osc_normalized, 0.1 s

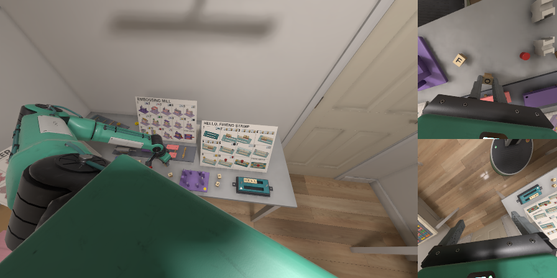R 407 -410 494, 0 0 -100, 0 100 0, 110. L 359 476 44, 0 0 -100, 11 99 0, 23. Base. Head 29 52. Camera 120 37 820, 54 30 -79, 48 -88 0

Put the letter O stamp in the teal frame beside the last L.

[0.000, 0.000, 0.000, 0.000, 0.000, 0.000, -1.00, 0.004, -0.007, 0.105, -0.001, -0.001, -0.007, 1.00, 0.000, 0.000, 0.000, 0.000, 0.000]
